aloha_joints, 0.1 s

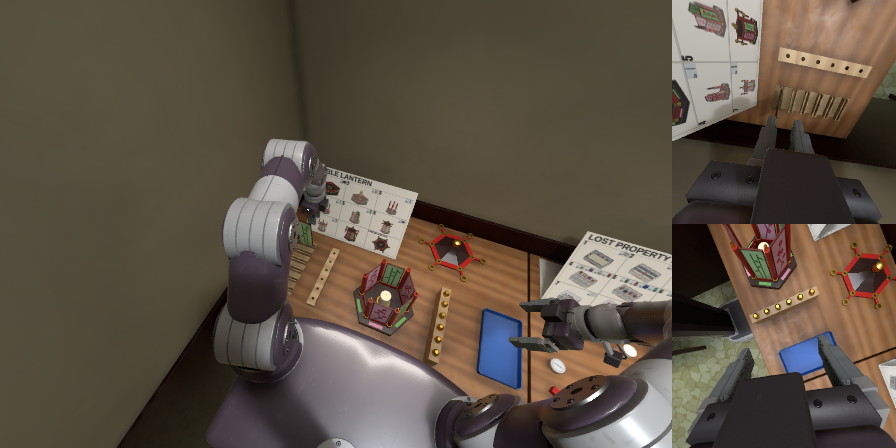R joints 39 9 61 79 30 47 -141, 358 -321 1132, 9 40 -91, 98 -21 0, 92. L joints 15 47 36 61 -7 35 -99, 510 328 1043, 0 8 -100, -100 -1 0, 23. Torso joints 947. Base. Camera 10 28 1813, 53 23 -81, 39 -92 0
[0.266, 0.812, 0.631, 1.072, -0.130, 0.609, -1.721, 0.25, 0.675, 0.152, 1.060, 1.386, 0.531, 0.813, -2.460, 0.98, 0.947, 0.000, 0.000, 0.000]

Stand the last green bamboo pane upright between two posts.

[0.341, 0.916, 0.581, 0.985, -0.134, 0.631, -1.795, 0.25, 0.675, 0.153, 1.060, 1.385, 0.530, 0.813, -2.458, 0.98, 0.947, 0.000, 0.000, 0.000]
